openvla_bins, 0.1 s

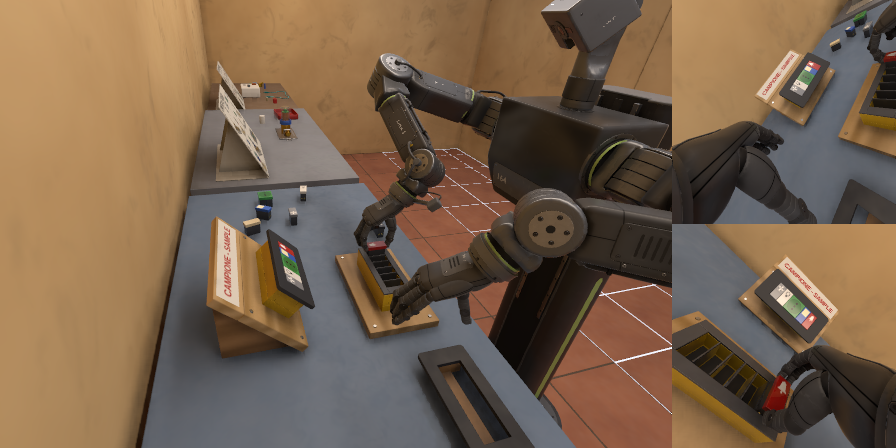R 91 47 806, -4 85 52, -97 8 -22, 38, tips 13 13 105, 20 64 105, 5 64 105, -9 36 47, -18 35 43. L 139 130 510, -4 86 51, 99 11 -11, 81, tips 13 10 103, 18 -89 104, 3 -90 105, -11 -90 102, -24 -88 86. Base. Camera 539, 4 -86 -51

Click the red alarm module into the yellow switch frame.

128 129 128 128 128 128 75 128 128 128 128 128 128 128 128 128 128 128 128 128 128 128 128 128 128 128 128 128 255 128 128 128 128 128 128 128 128 128 128 128 128 128 128 128 128 128 128
